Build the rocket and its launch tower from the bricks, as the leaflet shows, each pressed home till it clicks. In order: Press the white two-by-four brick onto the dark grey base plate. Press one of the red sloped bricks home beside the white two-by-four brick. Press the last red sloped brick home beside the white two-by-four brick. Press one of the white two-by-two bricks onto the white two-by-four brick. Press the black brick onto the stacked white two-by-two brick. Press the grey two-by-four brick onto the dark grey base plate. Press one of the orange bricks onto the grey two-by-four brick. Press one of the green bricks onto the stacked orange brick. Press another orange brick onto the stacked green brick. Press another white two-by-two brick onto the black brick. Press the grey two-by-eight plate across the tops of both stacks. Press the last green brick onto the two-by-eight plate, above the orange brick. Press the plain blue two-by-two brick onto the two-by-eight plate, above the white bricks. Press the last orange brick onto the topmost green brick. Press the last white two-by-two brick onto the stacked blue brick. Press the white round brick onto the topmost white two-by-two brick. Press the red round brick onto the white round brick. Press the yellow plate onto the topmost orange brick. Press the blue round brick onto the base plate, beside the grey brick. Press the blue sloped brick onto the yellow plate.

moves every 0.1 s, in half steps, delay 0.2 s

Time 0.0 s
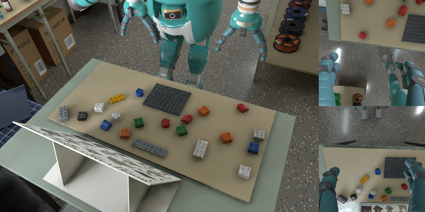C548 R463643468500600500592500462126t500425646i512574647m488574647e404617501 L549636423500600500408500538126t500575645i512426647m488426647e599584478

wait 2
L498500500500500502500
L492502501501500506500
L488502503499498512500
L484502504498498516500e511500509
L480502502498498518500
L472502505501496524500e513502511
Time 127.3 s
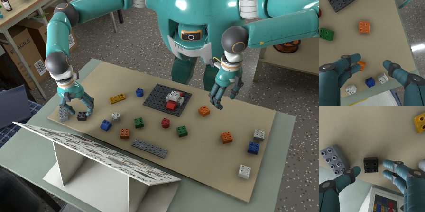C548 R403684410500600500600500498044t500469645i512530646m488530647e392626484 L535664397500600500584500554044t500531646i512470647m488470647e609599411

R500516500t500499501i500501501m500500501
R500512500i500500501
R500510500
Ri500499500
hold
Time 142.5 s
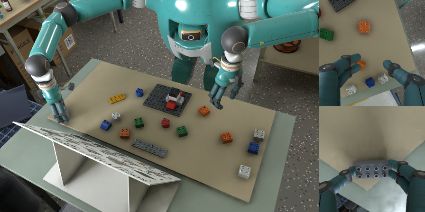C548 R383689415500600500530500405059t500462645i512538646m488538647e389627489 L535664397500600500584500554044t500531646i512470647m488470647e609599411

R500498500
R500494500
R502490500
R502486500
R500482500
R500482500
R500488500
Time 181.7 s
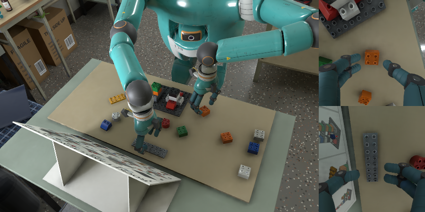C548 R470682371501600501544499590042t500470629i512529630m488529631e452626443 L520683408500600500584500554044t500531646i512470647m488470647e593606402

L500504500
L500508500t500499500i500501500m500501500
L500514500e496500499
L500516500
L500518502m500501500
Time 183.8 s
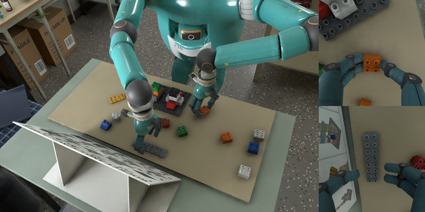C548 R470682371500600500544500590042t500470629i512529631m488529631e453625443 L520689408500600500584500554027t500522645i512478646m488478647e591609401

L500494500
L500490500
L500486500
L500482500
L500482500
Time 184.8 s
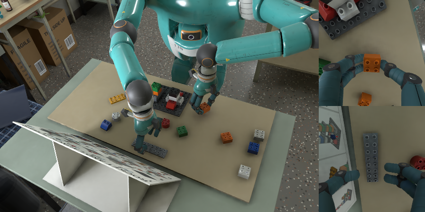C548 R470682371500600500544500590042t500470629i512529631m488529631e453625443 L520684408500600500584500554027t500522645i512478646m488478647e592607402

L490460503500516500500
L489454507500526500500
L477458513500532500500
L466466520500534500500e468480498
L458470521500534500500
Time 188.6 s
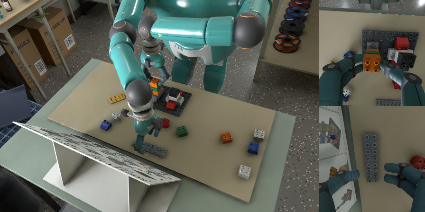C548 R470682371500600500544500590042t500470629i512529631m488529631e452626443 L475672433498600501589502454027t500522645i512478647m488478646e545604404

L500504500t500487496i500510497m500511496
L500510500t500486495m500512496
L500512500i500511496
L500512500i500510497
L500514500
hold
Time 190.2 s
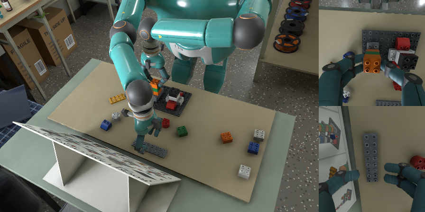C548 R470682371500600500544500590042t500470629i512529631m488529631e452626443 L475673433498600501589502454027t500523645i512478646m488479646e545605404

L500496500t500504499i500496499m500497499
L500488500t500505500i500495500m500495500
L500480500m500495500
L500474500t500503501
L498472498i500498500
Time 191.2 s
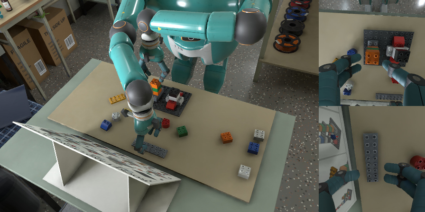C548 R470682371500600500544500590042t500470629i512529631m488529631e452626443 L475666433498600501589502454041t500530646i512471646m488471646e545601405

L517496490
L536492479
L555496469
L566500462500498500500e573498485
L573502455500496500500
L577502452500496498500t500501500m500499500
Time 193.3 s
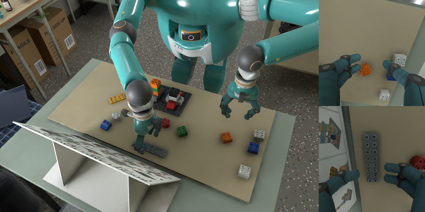C548 R470682371500600500544500590042t500470629i512529631m488529631e452625443 L547674388500600500594500466043t500531646i512470646m488471646e615606413

L556524463498500500500
L539528473
L522530483
L509518493
hold
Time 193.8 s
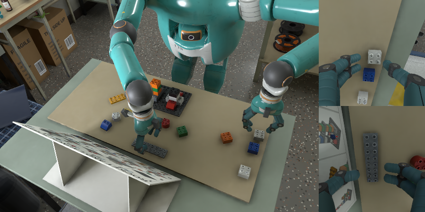C548 R470682371500600500544500590042t500470629i512529631m488529631e452625443 L562681378500600500594500467043t500531646i512470646m488471646e623608419

hold
hold
hold
L500504500
L502510500t500499500
L502514502i500501500
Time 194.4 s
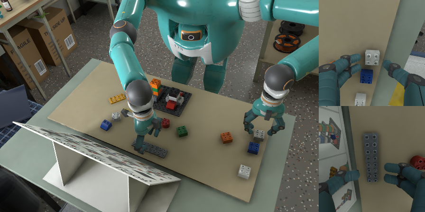C548 R470682371500600500544500590042t500470629i512529631m488529631e452625443 L563683377500600500594500467043t500531646i512470646m488471646e623608419

L502516502i500500501
L500518502t500496499i500503500m500503500
L500518502t500499500i500501500m500501500
L500514502500498500500
L500508500
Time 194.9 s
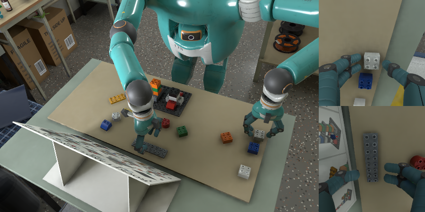C548 R470682371500600500544500590042t500470629i512529631m488529631e452625443 L563687378500600500594500467040t500528645i512471647m488472646e623609418

L500504500t500501500
hold
hold
Lt500496500i500504500m500504500
Lt500488500i500512500m500511500
Lt500488500i500512500m500511500
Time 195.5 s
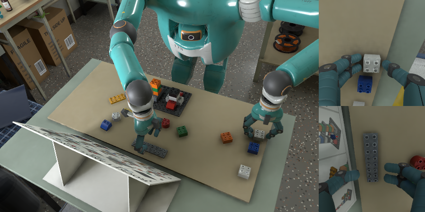C548 R470682371500600500544500590042t500470629i512529631m488529631e452625443 L563689378500600500595500468040t500529645i512472647m488472646e623610418

Lt500498500i500501500m500501500
Lt500496498i500502499m500502499
Lt500491496i500506497m500505498
Lt500490496i500508497m500507498
Lt500489496i500510497m500509497
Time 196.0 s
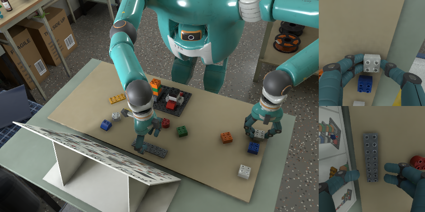C548 R470682371500600500544500590042t500470629i512529631m488529631e452625443 L563689378500600500595500468029t500523646i512477647m488477647e623610418

Lt500490497
hold
Lm500509498
hold
hold
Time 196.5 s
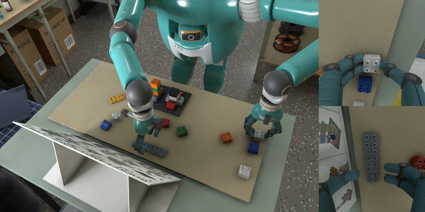C548 R470682371500600500544500590042t500470629i512529631m488529631e452625443 L563689378500600500595500468027t500522645i512478646m488478646e623610418

L500498500
L500494500
L500490500
L500486500
L502482500
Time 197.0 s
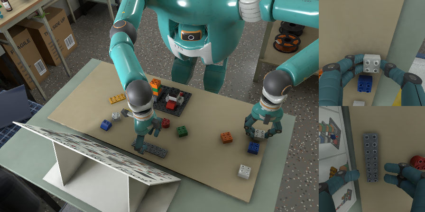C548 R470682371500600500544500590042t500470629i512529631m488529631e452625443 L563688378500600500595500468027t500522645i512478646m488478646e623610418

L502482500
L500488500
hold
hold
hold
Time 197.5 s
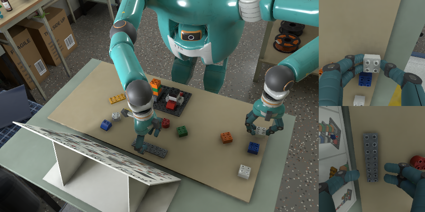C548 R470682371500600500544500590042t500470629i512529631m488529631e452625443 L564684378500600500595500468027t500522645i512478646m488478646e624609419

L493490505
L485478510
L474474515500502500500
L464476523
L455480530502504500500e480490486
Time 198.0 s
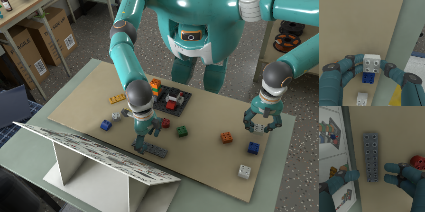C548 R470682371500600500544500590042t500470629i512529631m488529631e452625443 L561681379500600500595500468027t500522645i512478646m488478646e624608419

L450484532
L448488533500504500500
L448490535
L448490535500504502500
L448490537
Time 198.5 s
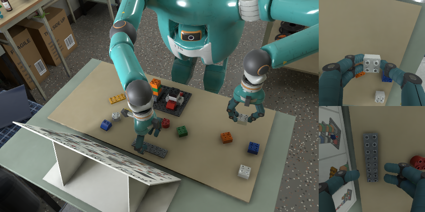C548 R470682371500600500544500590042t500470629i512529631m488529631e452626443 L550677387500600500594500465027t500522645i512478646m488478646e618607415

L448490537500504502500
L450490534e461492481
L450490532502504500500
L448488533
L448488533500502502500
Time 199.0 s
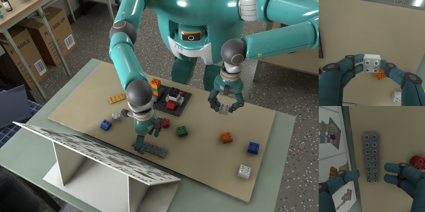C548 R470682371500600500544500590042t500470629i512529631m488529631e452626443 L534674398499600500592501462027t500522645i512478646m488478646e609606409

L450488532500504502500
L450488534500504500500
L448490535500504500500e446488485
L446490535
L448490537500504502500
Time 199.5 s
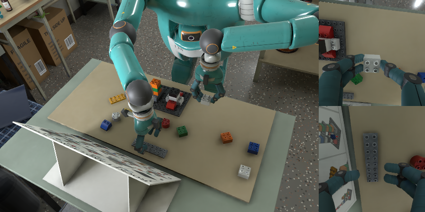C548 R470682371500600500544500590042t500470629i512529631m488529631e452626443 L520670407499600500591501458027t500522645i512478646m488478646e596605404

L448494539
L446494537500504502500
L446496537
L446500535e437494498
L451502530
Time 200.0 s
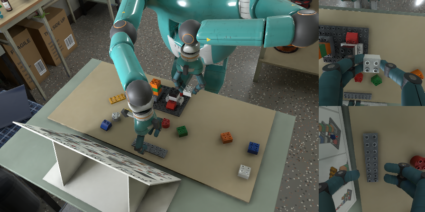C548 R470682371500600500544500590042t500470629i512529631m488529631e452625443 L506668416498600500590502456027t500522645i512478646m488478646e580603401

L459504527
L470508518
L483516510
L493510505
hold
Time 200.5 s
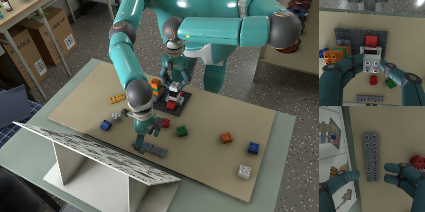C548 R470682371500600500544500590042t500470629i512529631m488529631e452626443 L494669424498600500589502455027t500522645i512478646m488478646e566603400

L500500500
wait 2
L502504500
L502506500
L500506500
hold
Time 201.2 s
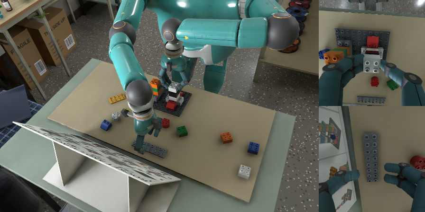C548 R470682371500600500544500590042t500470629i512529631m488529631e452626443 L493671425498600500589502455027t500522645i512478646m488478646e565604400

L498504500
L500504500
L500504500
hold
L500502500
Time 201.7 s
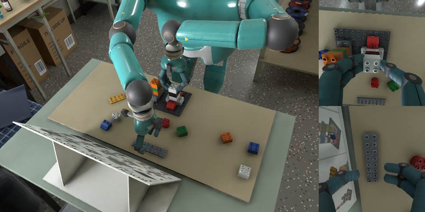C548 R470682371500600500544500590042t500470629i512529631m488529631e452626443 L493672425498600500589502455027t500522645i512478646m488478646e565605400

hold
Lt500488496m500510497
L500508500t500487495i500510497m500511496
L500510500
L500512500
L500512500i500510497
L500514500
hold
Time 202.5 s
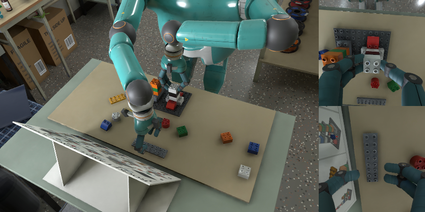C548 R470682371500600500544500590042t500470629i512529631m488529631e452626443 L493673425497600500589502455026t500522645i512479646m488479646e565605400

L502512500
L502512500
hold
L500514500
hold
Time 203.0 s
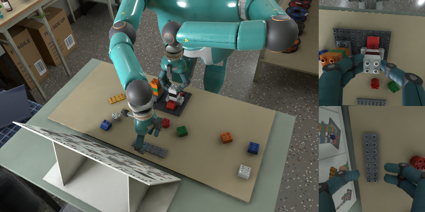C548 R470682371500600500544500590042t500470629i512529631m488529631e452626443 L493673425497600500589503455026t500522645i512479646m488479646e565605400

hold
L502508500t500490497i500507498m500508498
L502504500t500497499i500502499m500503499
Lt500501500i500499500m500499500
L500502500t500502500i500498500m500498500
L500498500t500503500i500497500m500497500
L500490500t500504500i500496500m500496500
L500480500i500497500m500497500
L500474502t500503500i500497500m500497500
L500472500t500502501i500498501m500498501
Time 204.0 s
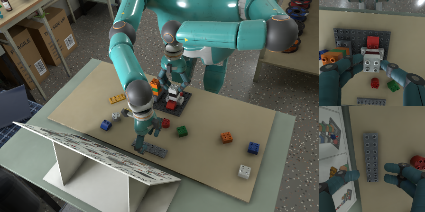C548 R470682371500600500544500590042t500470629i512529631m488529631e452626443 L493673425498600500589502455033t500526645i512475646m488475646e565605400

L502474500t500502501i500498501m500498501
L502486500
L500496500t500501500i500499500
hold
hold
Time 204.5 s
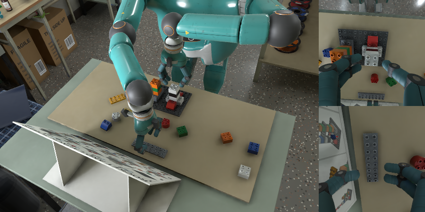C548 R470682371500600500544500590042t500470629i512529631m488529631e452626443 L494666425498600500589502455041t500530646i512472647m488471647e566602400

L513496488
L529494474e536496500
L545496460
L552502451500496500500
L549504454500484498500
L541500461500472498500m500499500
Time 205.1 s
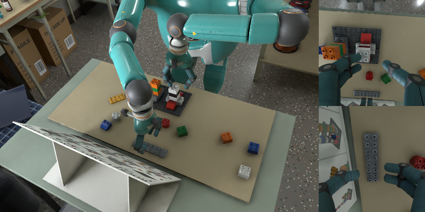C548 R470682371500600500544500590042t500470629i512529631m488529631e452625443 L499665419497600500589502455042t500530645i512471647m488471647e573602400

L538502465500468498500
L536504465500466500500e539494509
L536506465500466500500
L538506467500466500500
L538508467500466500500
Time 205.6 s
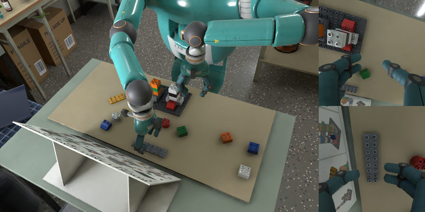C548 R470682371500600500544500590042t500470629i512529631m488529631e452626443 L511666408498600500598502478042t500530645i512471647m488471647e586602402

L536510465500466498500t500501500i500499500
L534510466500466498500
L534510466500466500500
L536510465500466500500
L534510468500466500500
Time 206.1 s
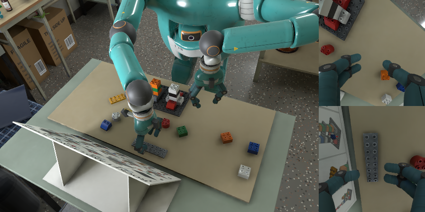C548 R470682371500600500544500590042t500470629i512529631m488529631e452626443 L520668400499600500600501508042t500530645i512471647m488471647e596603404

L534508466500466500500
L534508464500466498500
L534510466500466498500e519498510
L532510468500466500500
L534508468500468500500
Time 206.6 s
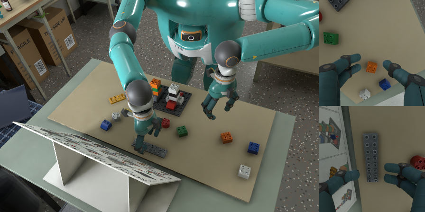C548 R470682371500600500544500590042t500470629i512529631m488529631e452626443 L531671389499600500591501542043t500531645i512470647m488471647e604605407

L536508467500468500500
L536510465500466500500
L536510465500466500500
L536512465500466498500
L538512465500466498500
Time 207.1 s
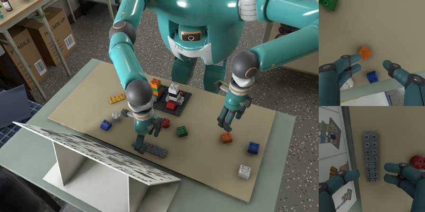C548 R470682371500600500544500590042t500470629i512529631m488529631e452626443 L540673380499600500572501569043t500531645i512470647m488471647e609606409

L536512465500466500500
L532510468500468500500
L533516470500474500500e506500503
L533522472500480500500
L525528477
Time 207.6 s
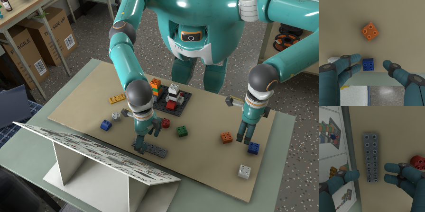C548 R470682371500600500544500590042t500470629i512529631m488529631e452626443 L549676371500600500549500587043t500531645i512470647m488471647e612607411

L516532486
L507518493
hold
L500500500
hold
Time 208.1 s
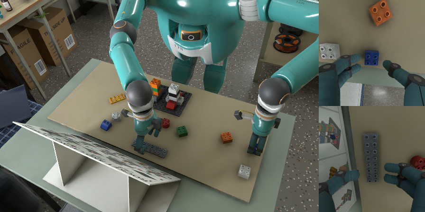C548 R470682371500600500544500590042t500470629i512529631m488529631e452625443 L556683365500600500539500592043t500531645i512470647m488471647e613609411

Ri500499500
R500506500
R500510500t500501500i500500501
R500518502t500504500i500499500m500498500
R498522502t500501500m500499500
R498526502500502500500t500502499i500498499m500498499
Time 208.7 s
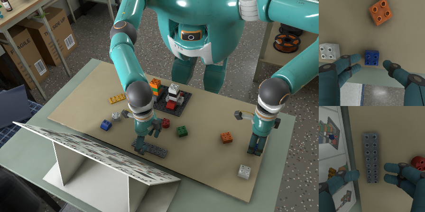C548 R470684371500600500544500590042t500470629i512529631m488529631e452626443 L556683365500600500539500592043t500531645i512470647m488471647e613609411

R498526500t500499500i500499500m500499500
R498524500
R500520500
R500516500
R500512500
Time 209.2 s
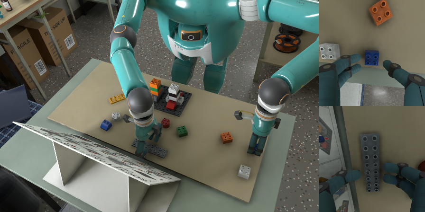C548 R470690371500600500545500589039t500471629i512528631m488527630e452630444 L556683365500600500539500592043t500531645i512470647m488471647e613609411

hold
R500502500
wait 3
R500502500
R500506500
R500506500
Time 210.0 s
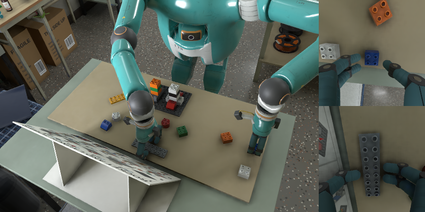C548 R470693371500600500545500589039t500471629i512528631m488527631e452631444 L556683365500600500539500592043t500531645i512470647m488471647e613609411

R500504500
hold
R500502500
hold
R500502500
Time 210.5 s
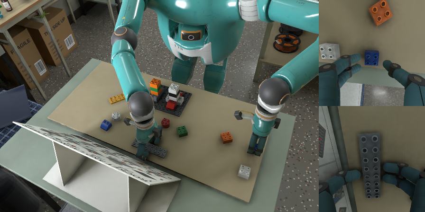C548 R470694371500600500545500589039t500471629i512528631m488527631e452632444 L556683365500600500539500592043t500531645i512470647m488471647e613609411

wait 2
Rt500508500i500492500m500492500
Rt500512500i500488500m500488500
Ri500488500m500488500
Rt500500501i500496500m500499500
Rt500498498i500500498m500499498
Rt500499498i500499498
Rt500501498i500500499
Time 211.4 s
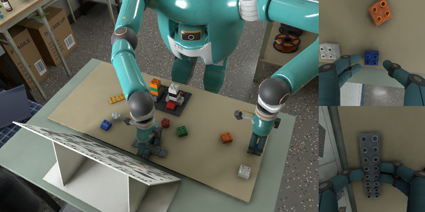C548 R470694371500600500545500589027t500477631i512521632m488521632e452632444 L556683365500600500539500592043t500531645i512470647m488471647e613609411

Rt500504499i500497500m500497500
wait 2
R500496502i500497499m500497499
R500490502
R500484500m500496499
R500480498
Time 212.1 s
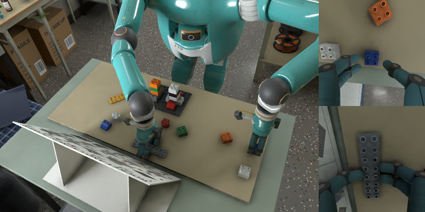C548 R470693371500600500545500589027t500476629i512520631m488520631e452632444 L556683365500600500539500592043t500531645i512470647m488471647e613609411

R500480500
R500482500
hold
R500498500
hold
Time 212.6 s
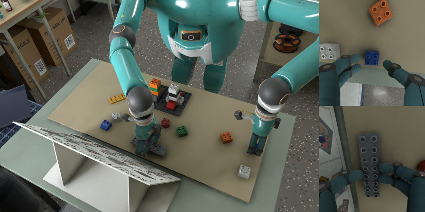C548 R470689371500600500545500589026t500476629i512520630m488519631e451629444 L556683365500600500539500592043t500531645i512470647m488471647e613609411

hold
hold
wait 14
R500490504
R501478510
R504468518
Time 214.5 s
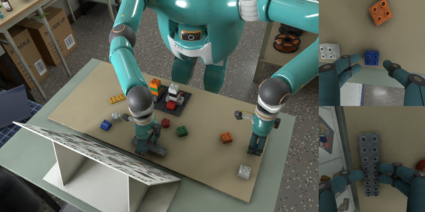C548 R470688371500600500545500589025t500477629i512519630m488519631e451629444 L556683365500600500539500592043t500531645i512470647m488471647e613609411

R505466528
R509470537
R509478543
R510480547
R510478549
